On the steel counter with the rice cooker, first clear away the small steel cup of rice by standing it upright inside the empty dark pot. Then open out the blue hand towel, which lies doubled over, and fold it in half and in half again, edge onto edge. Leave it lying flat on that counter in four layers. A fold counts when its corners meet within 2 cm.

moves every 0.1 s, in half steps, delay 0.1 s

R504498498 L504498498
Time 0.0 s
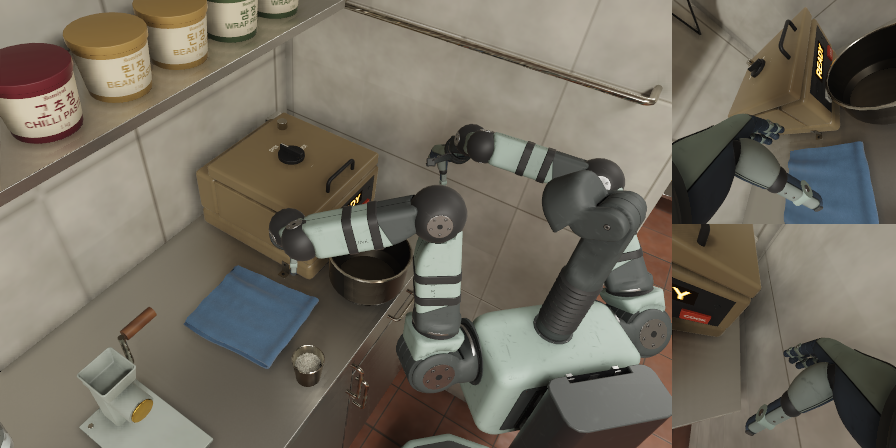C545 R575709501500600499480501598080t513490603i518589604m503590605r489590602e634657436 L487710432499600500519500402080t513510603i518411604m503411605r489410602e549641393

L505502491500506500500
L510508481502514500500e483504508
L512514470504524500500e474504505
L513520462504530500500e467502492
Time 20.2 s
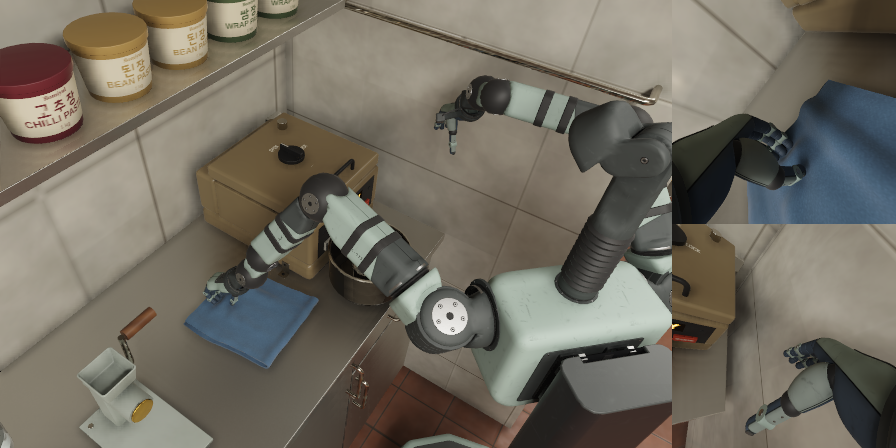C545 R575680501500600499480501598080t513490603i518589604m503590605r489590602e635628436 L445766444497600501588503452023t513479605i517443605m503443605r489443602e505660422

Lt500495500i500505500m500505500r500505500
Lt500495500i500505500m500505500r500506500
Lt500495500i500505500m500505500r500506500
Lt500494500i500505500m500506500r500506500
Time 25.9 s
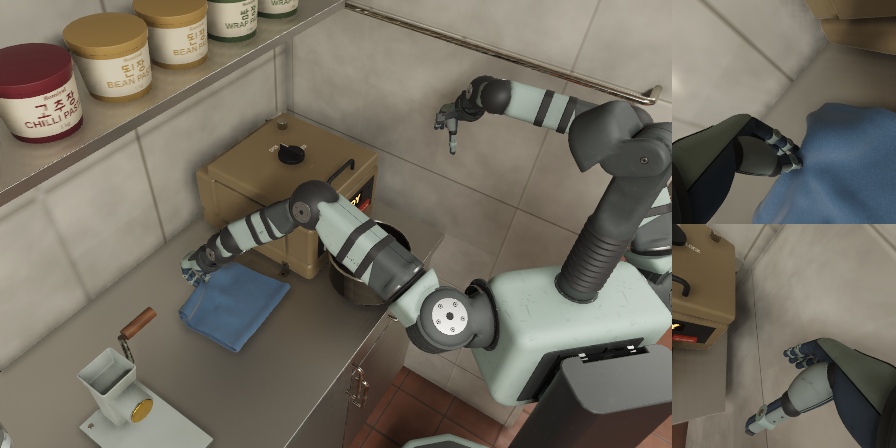C545 R575680501500600499480501598080t513490603i518589604m503590605r489590602e635628436 L429756452500600500588500452000t514470606i520456606m503458607r489461602e500662417

L494496503
hold
L504496498500500502500
hold
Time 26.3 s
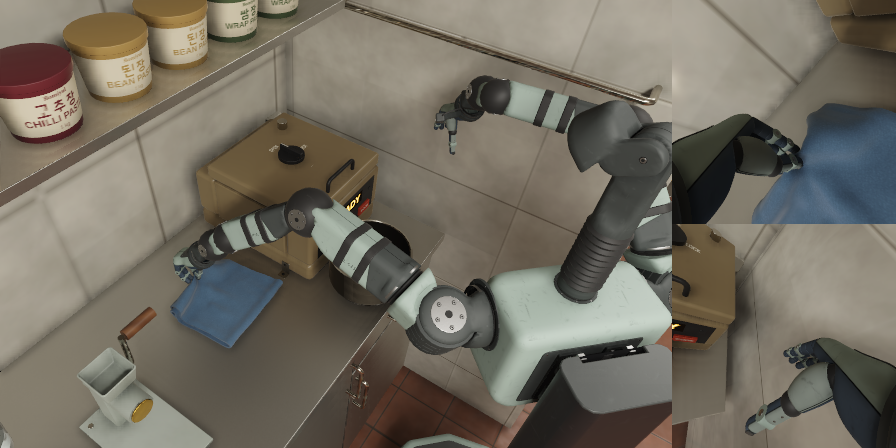C545 R575680501500600499480501598080t513490603i518589604m503590605r489590602e635628436 L425756454499600501588501452000t514470606i520456606m503458607r489461602e499665417

hold
hold
Lt500478492i496511496m501507496
Lt500482494i497509497m501506497
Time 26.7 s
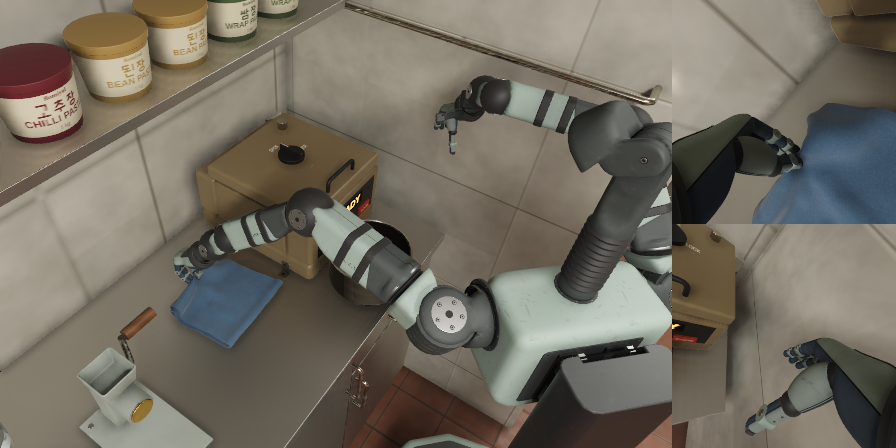C545 R575680501500600499480501598080t513490603i518589604m503590605r489590602e635628436 L425756454499600501588501452000t514470606i520456606m503458607r489461602e499665417

Lt500485495i497508497m501505497
Lt500486496i499507498
Lt500488497i499506498m500504498
Lt500488497i499505498
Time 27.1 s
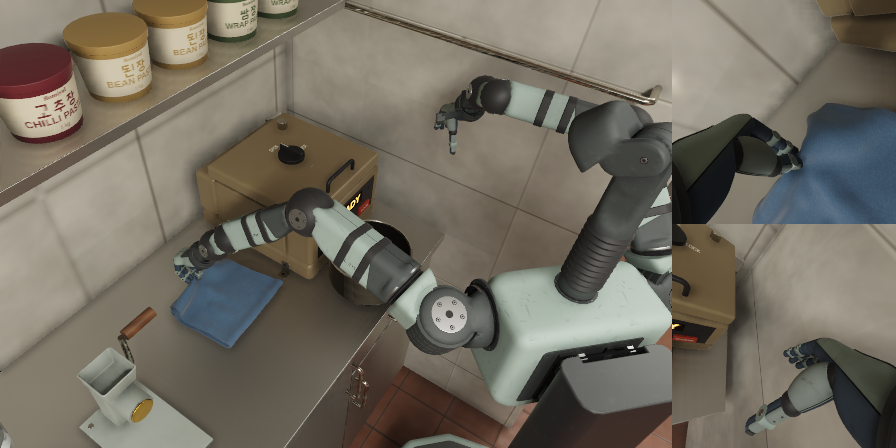C545 R575680501500600499480501598080t513490603i518589604m503590605r489590602e635628436 L425756454499600501588502452000t513470606i518456606m503458606r489461602e499665417

Lt500489497
Lt500490497
Li500506498
hold
L504494498t500491498
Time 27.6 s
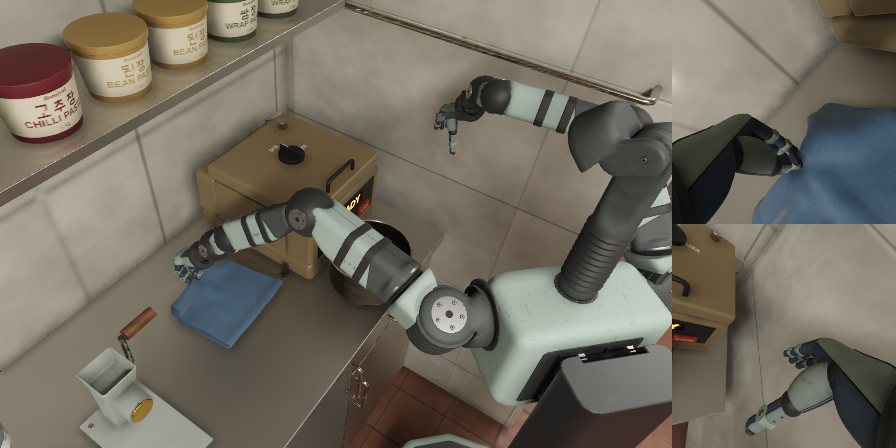C545 R575680501500600499480501598080t513490603i518589604m503590605r489590602e635628436 L425756454499600501588501452001t513470606i518455606m503457607r489461602e499665417

L507480495500502496500i499505499
L513466492497502492500
L517458492495502493500
L517456494495502493500m501504498
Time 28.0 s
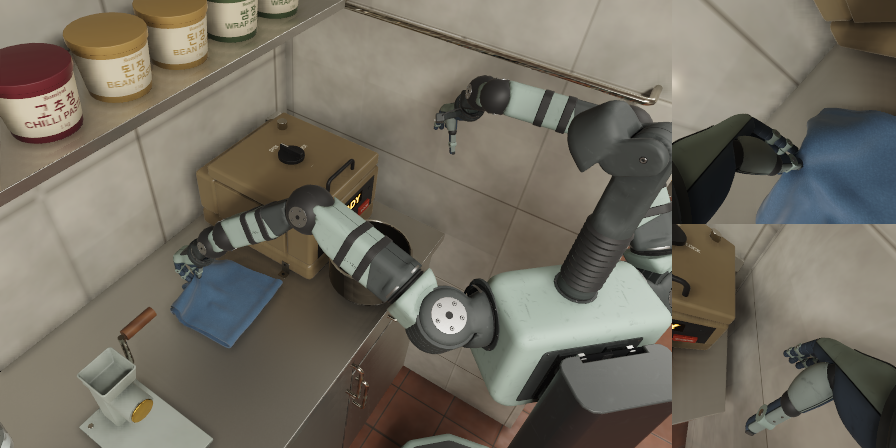C545 R575680501500600499480501598080t513490603i518589604m503590605r489590602e635628436 L426753454502600500588499452001t513470606i518455606m503458607r489461602e499662416

L515458492495502493500
L513462494497502492500
L509476495497500494500
hold
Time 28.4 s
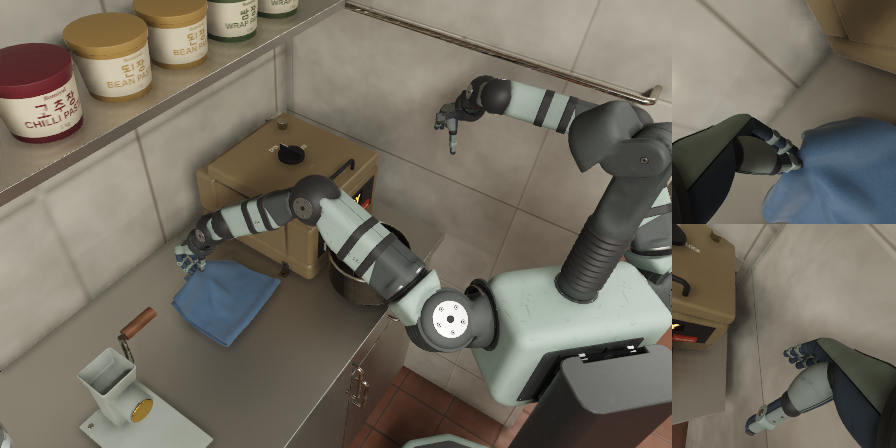C545 R575680501500600499480501598080t513490603i518589604m503590605r489590602e635628436 L429744452507600497587492451001t513470606i518455606m503458607r489461602e501655415

hold
hold
hold
hold
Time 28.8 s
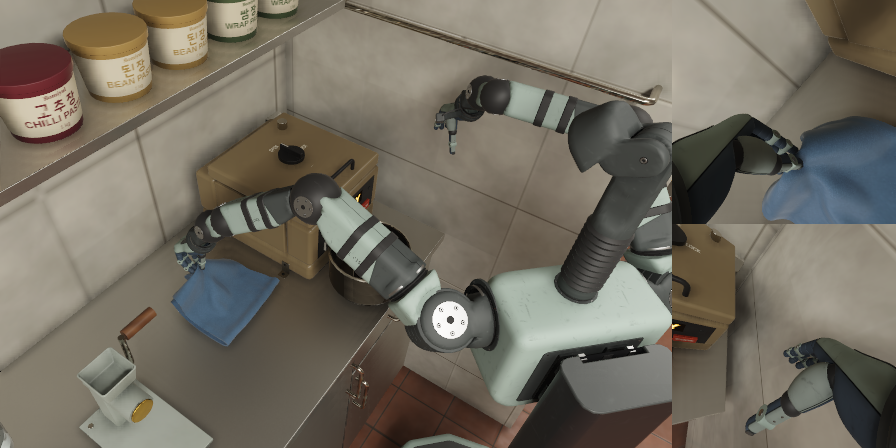C545 R575680501500600499480501598080t513490603i518589604m503590605r489590602e635628436 L430744452508600496587491451001t513470606i518455606m503458607r489461602e501655415

hold
hold
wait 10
L502522498502500504500t500487496i499507498
L500548500505498507500t500484495i499509497m501506497
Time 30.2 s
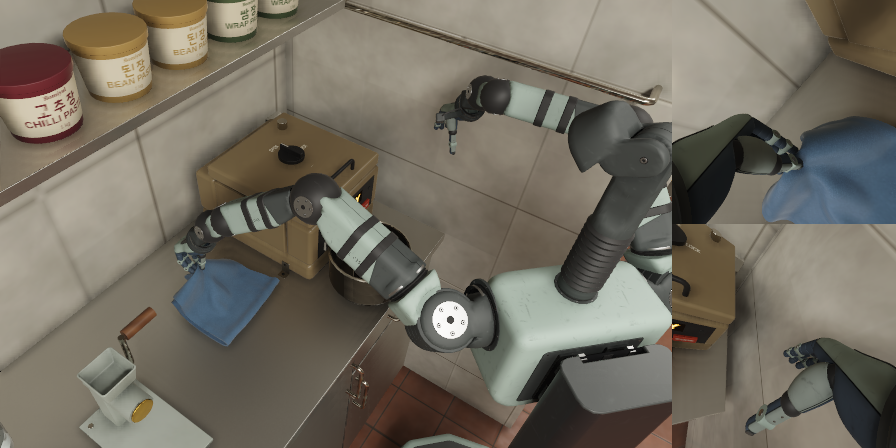C545 R575680501500600499480501598080t513490603i518589604m503590605r489590602e635628436 L430744452508600496587491451001t513470606i518455606m503458607r489461602e501655415

L498560498505498509500
L496558500505498511500t500484495
L498556498505498509500
L500546500505498507500
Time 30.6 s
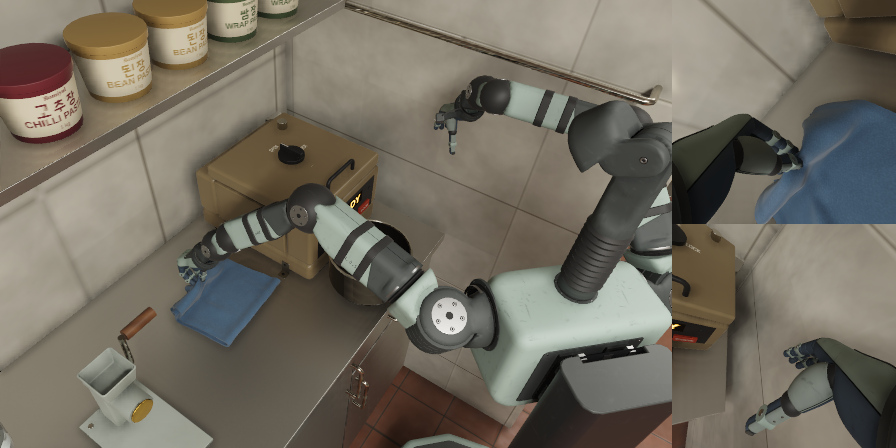C545 R575680501500600499480501598080t513490603i518589604m503590605r489590602e635628436 L428757453501600500588499452000t514470606i518456606m504458607r489461602e500662417

L502526498
L504506498500500502500
L504498500
hold
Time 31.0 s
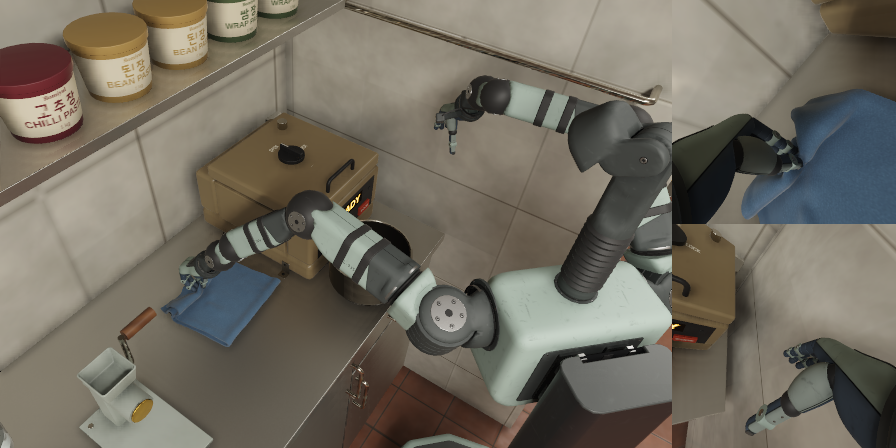C545 R575680501500600499480501598080t513490603i518589604m503590605r489590602e635628436 L428762453499600501588502452000t514470606i518456606m504458607r489461602e499668418

hold
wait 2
L502502498
L504506498
L504508498
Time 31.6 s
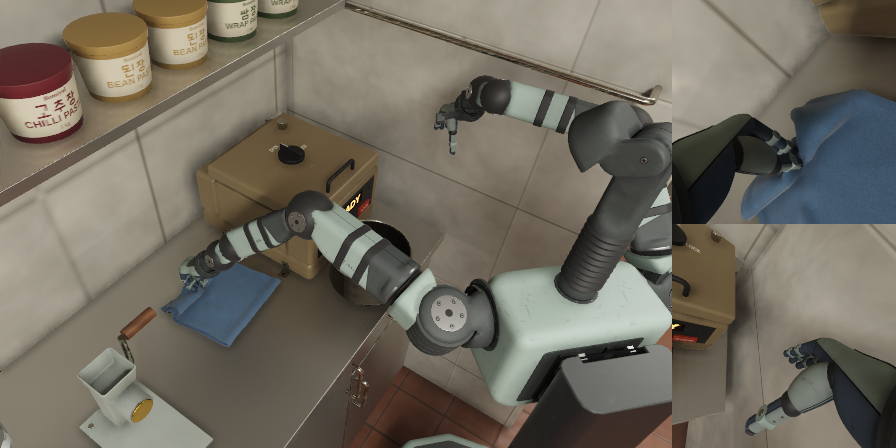C545 R575680501500600499480501598080t513490603i518589604m503590605r489590602e635628436 L428763453499600501588502452000t514470606i518456606m504458607r489461602e499668418

L502508498
L502496498
hold
hold
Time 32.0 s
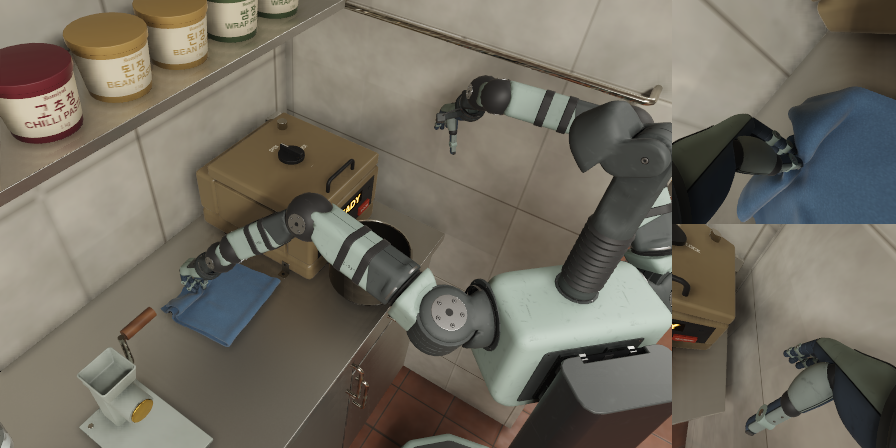C545 R575680501500600499480501598080t513490603i518589604m503590605r489590602e635628436 L428763453498600501588502452000t514470606i518456606m504457607r489462602e499668418

hold
hold
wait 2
L504496498
L502494498t500489496i499505498m500502498r500497501
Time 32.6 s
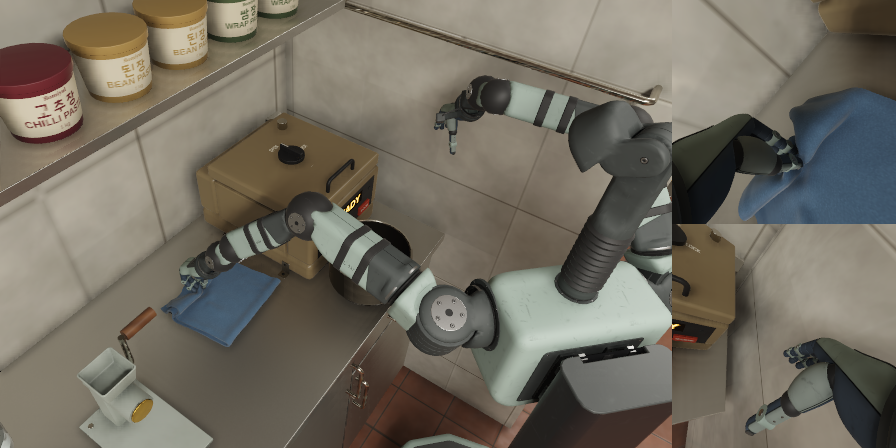C545 R575680501500600499480501598080t513490603i518589604m503590605r489590602e635628436 L428763453499600501588502452000t514470606i518456606m504457607r489462602e499668418

L502492500t499496498i499497500m500496499r500492501
L502490500t499501498i499493500m500493499r500492500
L504490498t499501498i500491500m500493499r500492500
L504494498i500491499m500495499r500494500
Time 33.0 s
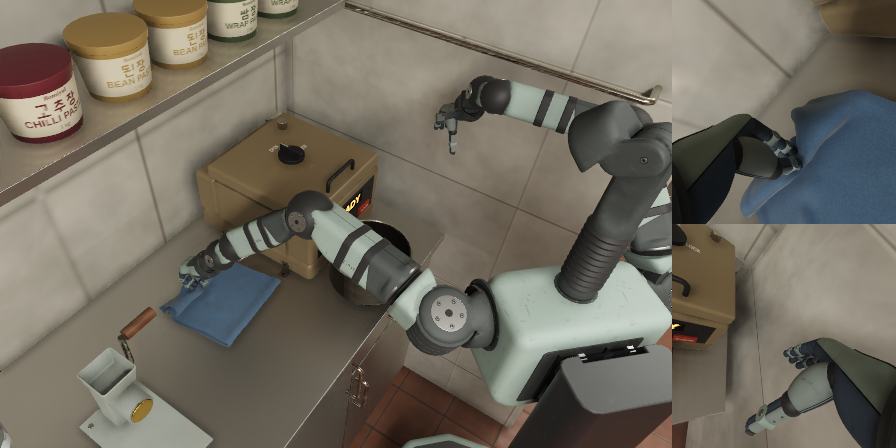C545 R575680501500600499480501598080t513490603i518589604m503590605r489590602e635628436 L428762453499600501588502452005t513471605i517453607m504452606r489455602e499668418

Lt500501499i500493498
Lt500498500i500506499m500502500r500503500
Lt500496500i500505500m500504500r500505500
Lr500505500
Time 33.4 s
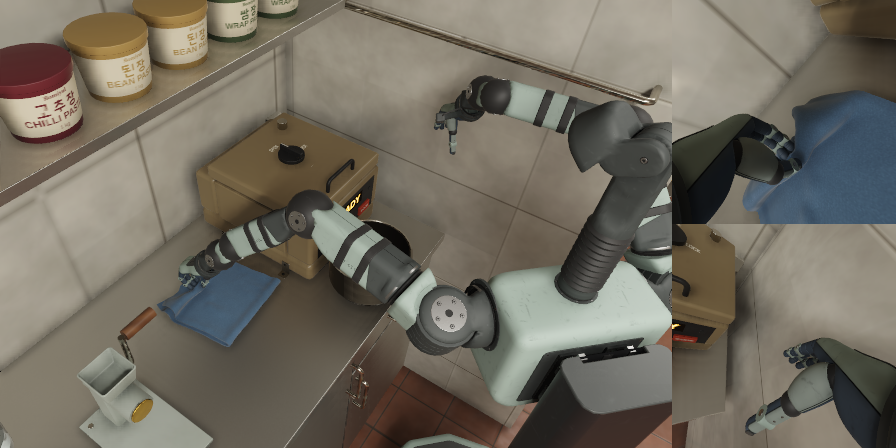C545 R575680501500600499480501598080t513490603i518589604m503590605r489590602e635628436 L428762453499600501588502452008t513471604i518449606m504450605r489452602e499667418

Lt500496500i500505499m500505500r500506500
Lt500496500i500507500m500505500r500506500
Lt500495500m500505500r500506500
Lt500493500i500507499m500506500
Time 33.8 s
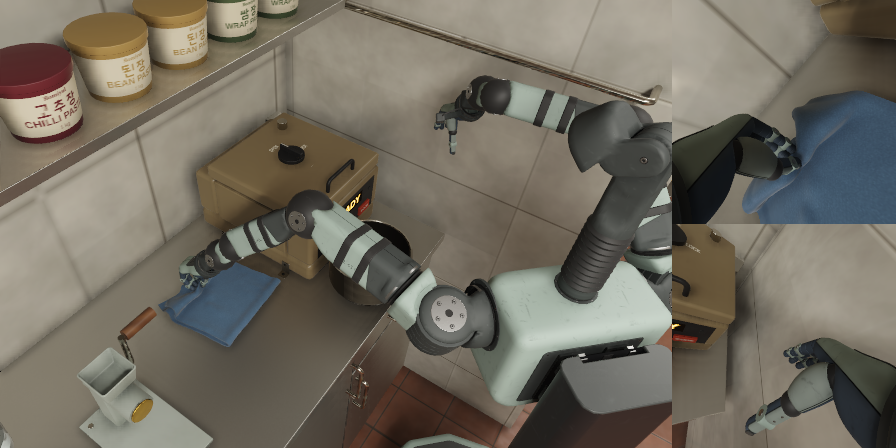C545 R575680501500600499480501598080t513490603i518589604m503590605r489590602e635628436 L428762453499600501588502452002t512469605i518454606m503455606r489460603e499667418

Lt500494499i500508497m500506499
Lt500493498i499505498m500503498
Lt501487496i499507497m500504497
Lt501482495i499508497m500505497
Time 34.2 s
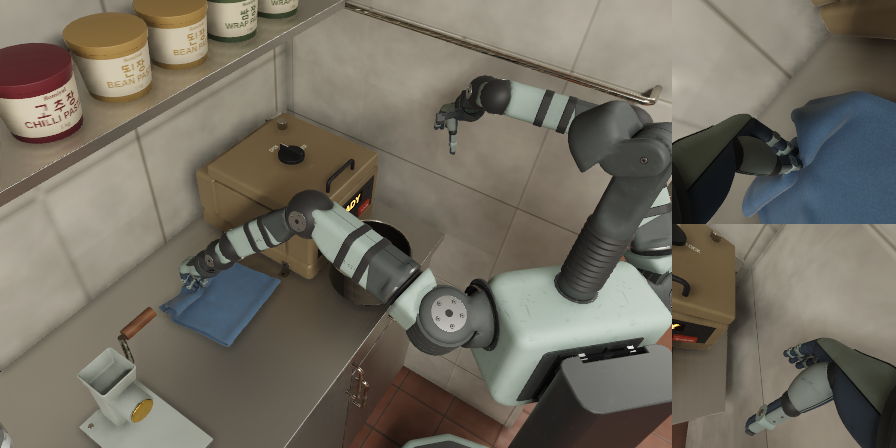C545 R575680501500600499480501598080t513490603i518589604m503590605r489590602e635628436 L428762453499600501588502452000t512470606i518458606m503457606r489462603e499667418

Lt501483495
hold
Lt501483495m501504499
hold
L502494498
L504480498498502498500
L504464500497502494500
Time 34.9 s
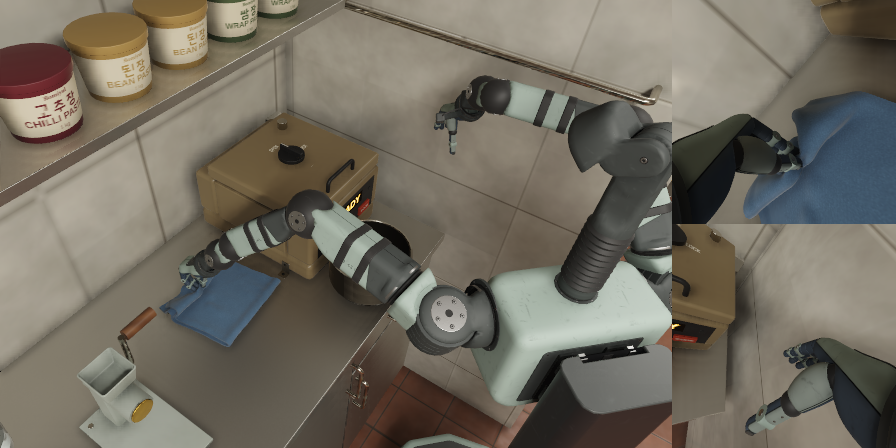C545 R575680501500600499480501598080t513490603i518589604m503590605r489590602e635628436 L428761453499600501588502452000t513469606i519458606m503458606r489462603e499667418

L504456500497502492500
L504454498495502495500
L504456498495502495500
L504462498495502495500
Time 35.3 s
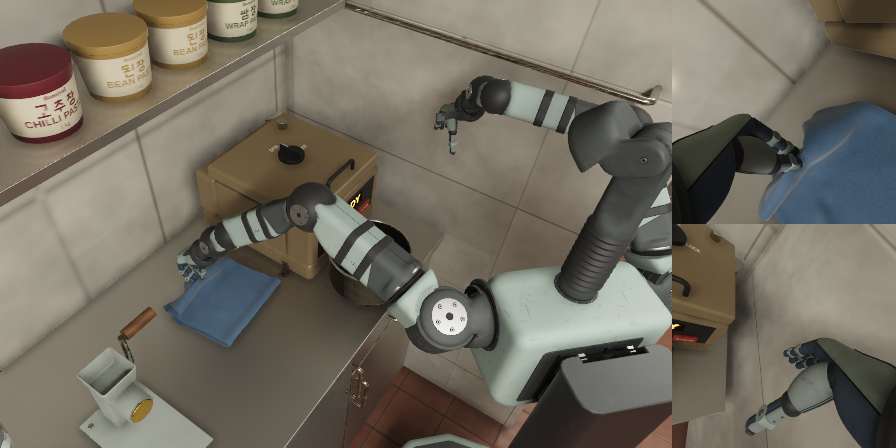C545 R575680501500600499480501598080t513490603i518589604m503590605r489590602e635628436 L428752453503600498587496451000t513469606i519458606m503458606r489462603e500661417

L504476498
L504490498500500498500
hold
hold
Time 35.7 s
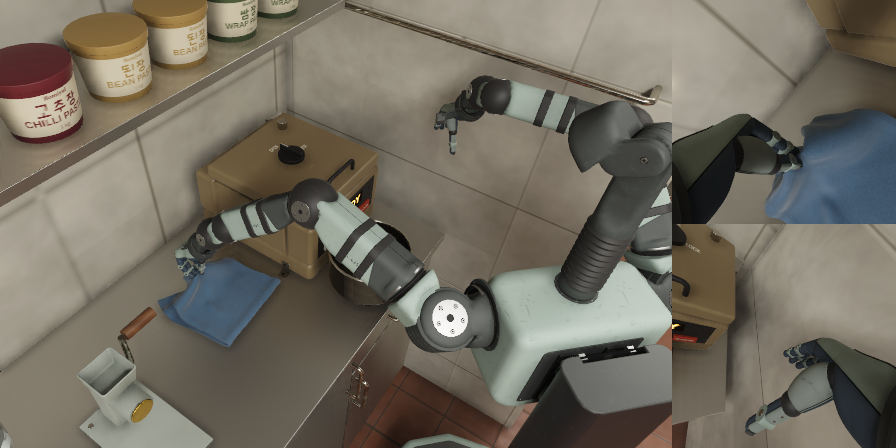C545 R575680501500600499480501598080t513490603i518589604m503590605r489590602e635628436 L429749453506600496587493450000t513469606i519458606m503459606r489462602e500658415

hold
hold
L519478492497502494500t501481495i498509497m501505498
L538456481493504489500t501480494
L555440473490506483500i498510496
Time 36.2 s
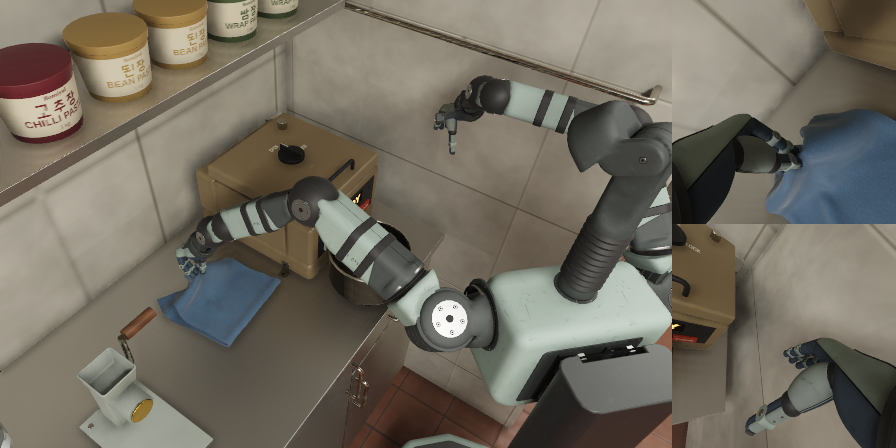C545 R574680501500600499480501598080t513490603i518589604m503590605r489590602e635628436 L431746452509599495586490450000t513469607i519457606m503458606r489462602e500657415

L566436468487508477500t501480494i498512496m500507497
L574440465485508476500
L578448462483508474500t501479493
L580454462482508472500
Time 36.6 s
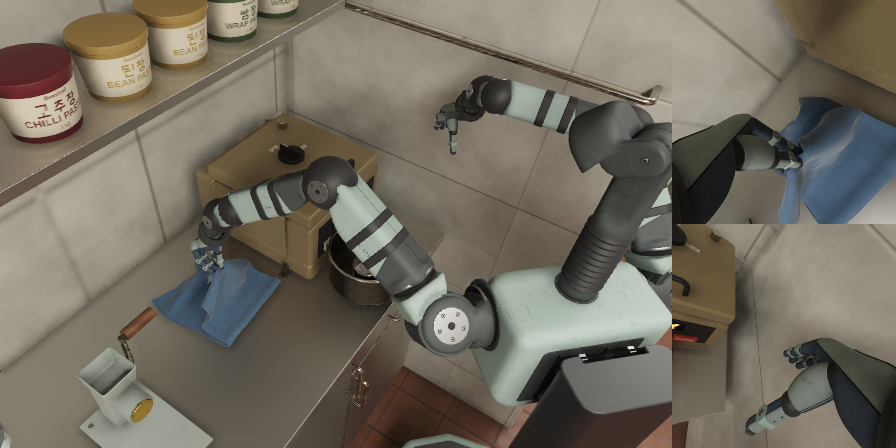C545 R575680501500600499480501598080t513490603i518589604m503590605r489590602e635628436 L445733444523596484580472447000t514469607i520457606m503460606r489462602e507643412

L582458462482508472500
L586464459480510472500
L587472457480510472500
L589486457479512474500
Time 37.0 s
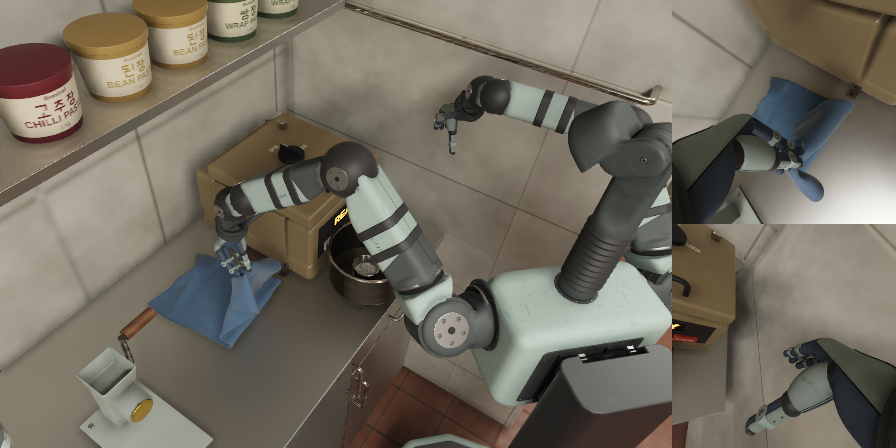C545 R575680501500600499480501598080t513490603i518589604m503590605r489590602e635628436 L463725435540587470569450448000t514469607i520458606m503460606r489462602e514633409

L588502459479514474500
L588518459479516474500
L584528459479518476500
L584536459479520480500
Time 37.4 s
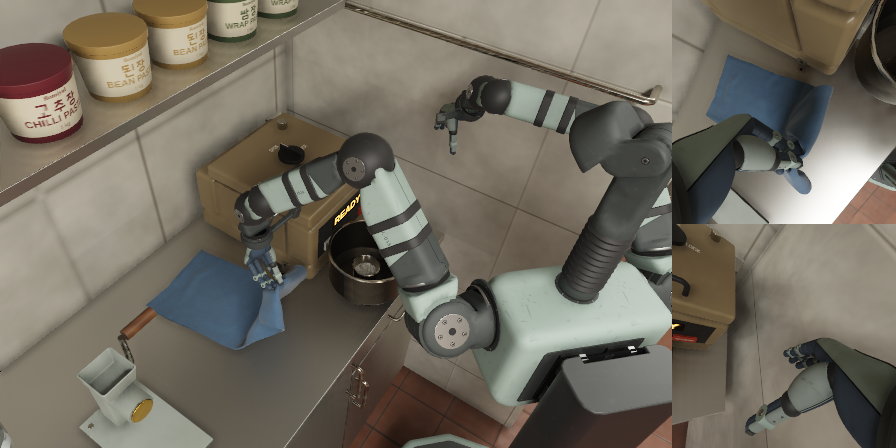C545 R575680501500600499480501598080t513490603i518589604m503590605r489590602e635628436 L482726426550572453553431451000t514469607i520458605m503460606r489462602e520629410

L586542461482520482500
L584548461484518484500
L580554462486516488500e520530546
L576558462489514489500
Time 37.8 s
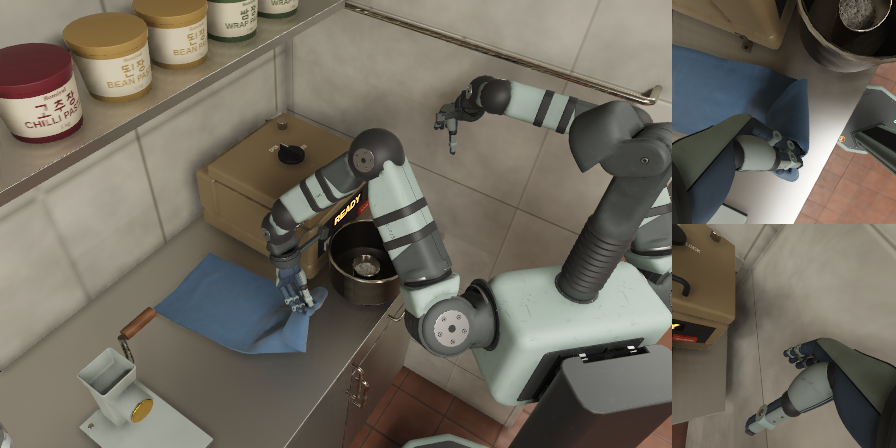C545 R575680501500600499480501598080t513490603i518589604m503590605r489590602e635628436 L499736417551559437537419454000t514469607i520458605m503461606r489462602e525632417

L576560462489512491500
L580556462491512493500
L582548460493512495500
L583540457494512497500
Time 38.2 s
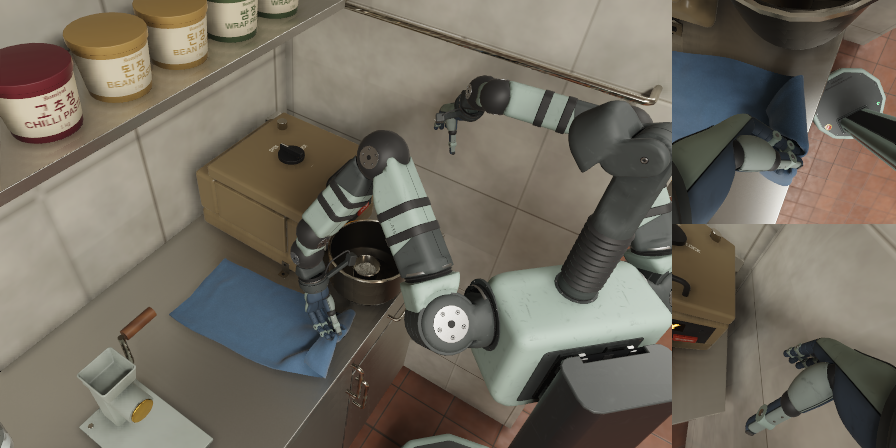C545 R575680501500600499480501598080t513490603i518589604m503590605r489590602e635628436 L517750407547550427527413458000t514469607i520458605m503461606r489462602e531640428

L582534460496510499500
L572526465498508498500
L555516473
L530508484500502500500
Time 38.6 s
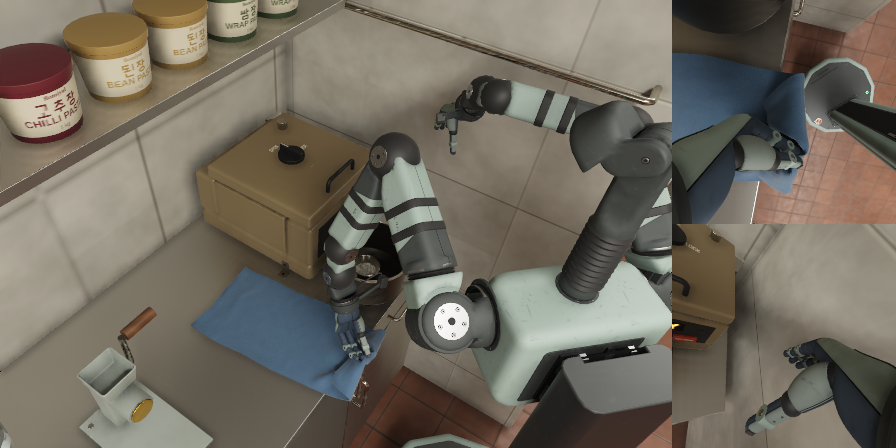C545 R575680501500600499480501598080t513490603i518589604m503590605r489590602e635628436 L531755401543547423523412459000t514469607i520458605m503461606r489462602e535644432

hold
hold
hold
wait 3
L502506498t502468487i496516493m502508496
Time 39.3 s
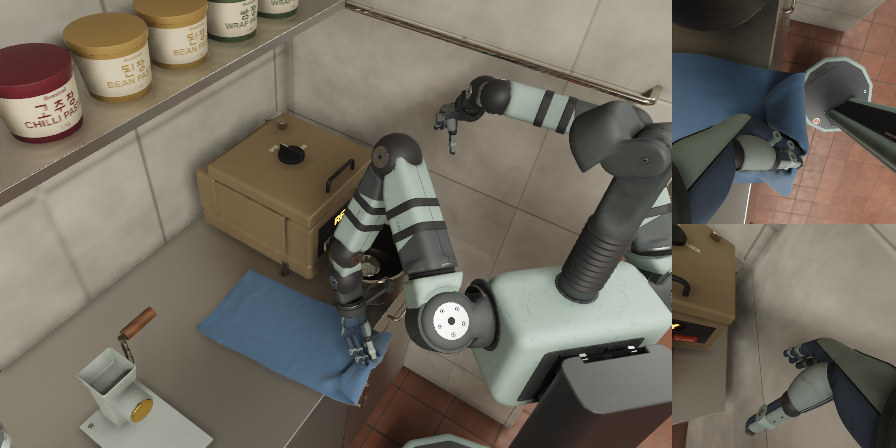C545 R575680501500600499480501598080t513490603i518589604m503590605r489590602e634628436 L533756399543547423523412459000t514469607i520458605m503461606r489462602e537645433

L502512498t503462483i495519491m502509495
L502514500t501474489i497510495m501501497r500494501
L504510500t500497497i500494500m500488500r499487501
L504506498t500514498i500483500m501480500r499476501
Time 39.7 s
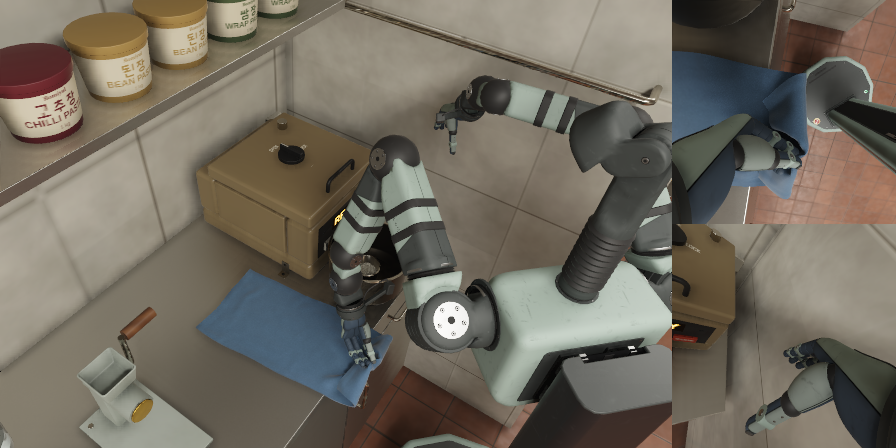C545 R575680501500600499480501598080t513490603i518589604m503590605r489590602e634628436 L533758399543547423523412459000t513468606i518457606m502461606r489461603e536647434

Lt500518498i500482500m501480500r500484499
Lt500518499i499484499m502485500r502492499
L502498500t500508500i499493499m501493500r501495499
Li500499499m500498500
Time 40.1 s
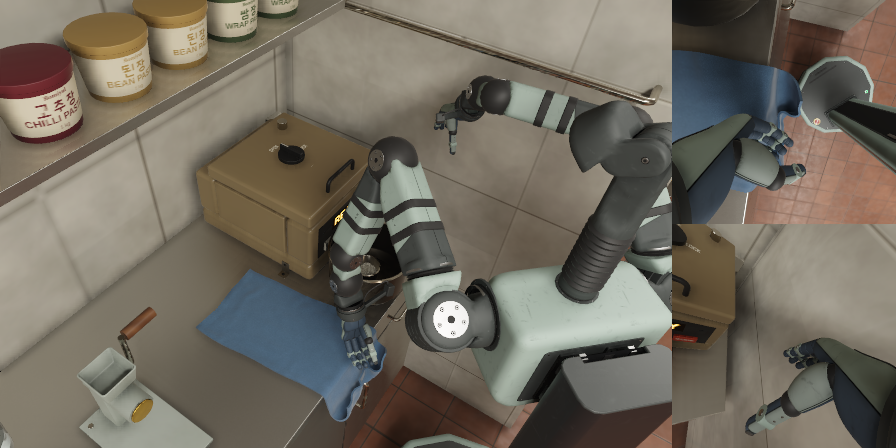C545 R575680501500600499480501598080t513490603i518589604m503590605r489590602e634628436 L533759399543547423523412459030t513481604i518439606m503440605r489441603e535648435

hold
Lt500499500
hold
hold
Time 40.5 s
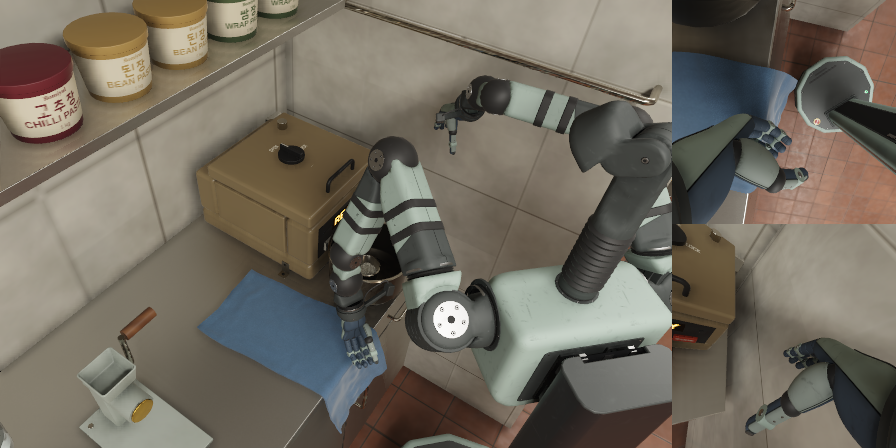C545 R575680501500600499480501598080t513490603i518589604m503590605r489590602e634628436 L533759400543547423523412459034t513484605i518437605m503437605r489437602e535648435

hold
hold
hold
hold
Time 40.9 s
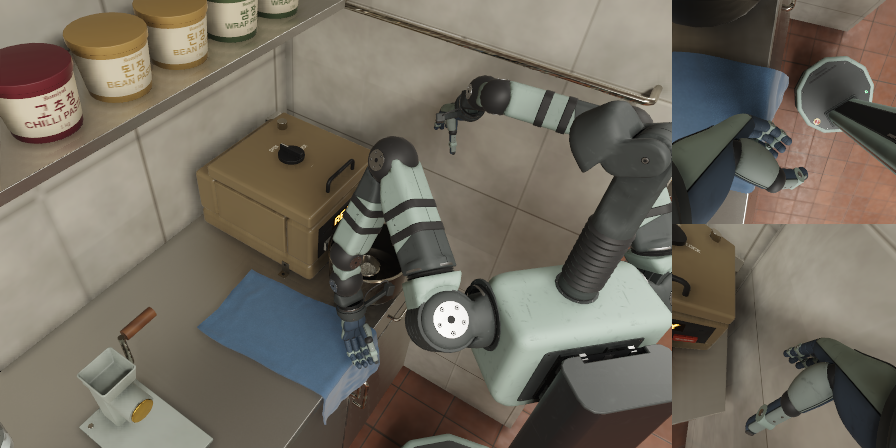C545 R575680501500600499480501598080t513490603i518589604m503590605r489590602e634628436 L533759400543547423523412459033t513483604i518437605m503437605r489437602e535648435

hold
hold
hold
hold
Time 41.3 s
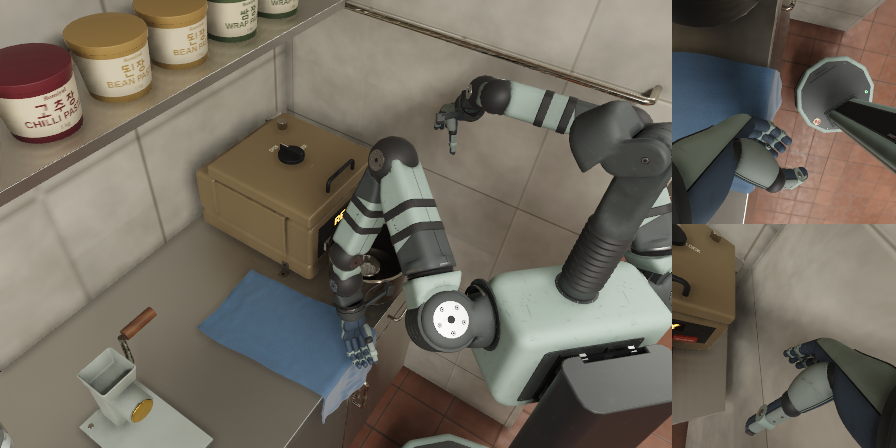C545 R575680501500600499480501598080t513490603i518589604m503590605r489590602e634628436 L533759400543547423523412459033t513483604i518437605m503437605r489437602e535648435

hold
hold
hold
hold
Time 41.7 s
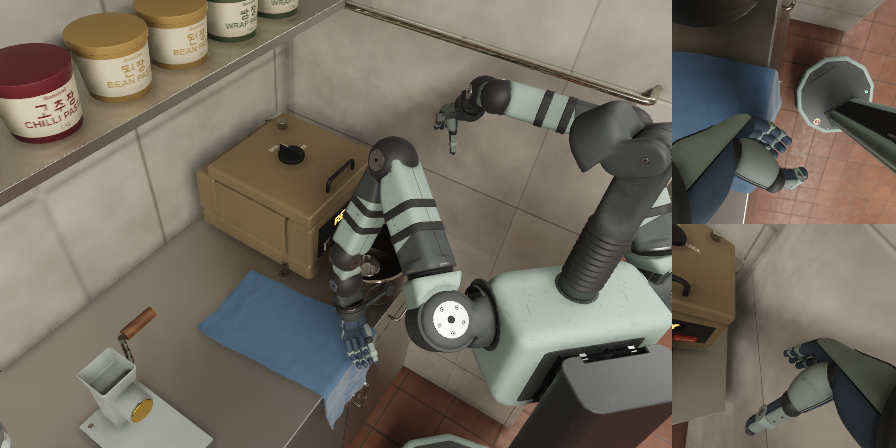C545 R575680501500600499480501598080t513490603i518589604m503590605r489590602e634628436 L533759400543547423523412459033t513483604i518437605m503437605r489437602e535648435

hold
hold
hold
hold
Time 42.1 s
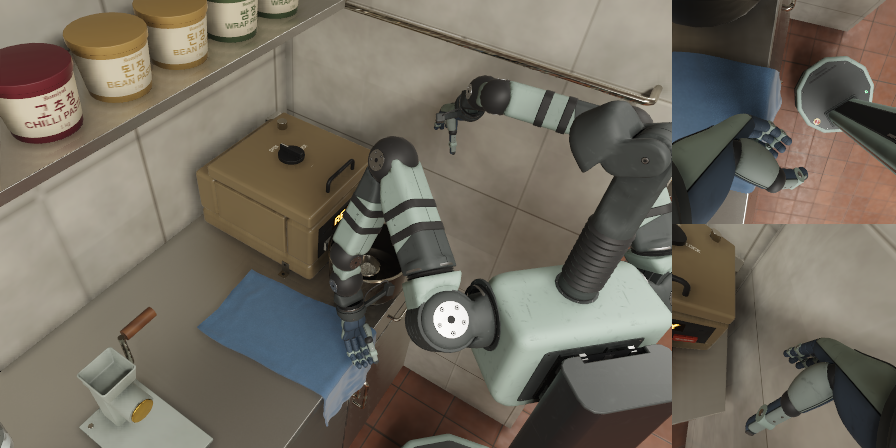C545 R575680501500600499480501598080t513490603i518589604m503590605r489590602e634628436 L533759400543547423523412459033t513483604i518437605m503437605r489437602e535648435

hold
hold
hold
hold
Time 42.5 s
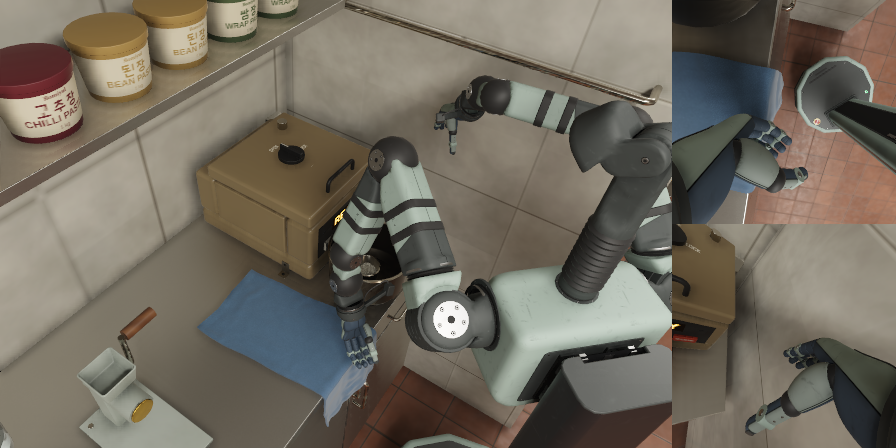C545 R575680501500600499480501598080t513490603i518589604m503590605r489590602e634628436 L533759400543547423523412459033t513483604i518437605m503437605r489437602e535648435

L498496500t500501500
L475484511502500502500t500505500i500496500m500496500r500496500
L449470527504500503500t500508500i500493500m500493500r500492500
L426460537509500505500t500510500i500490500m500490500r500490500
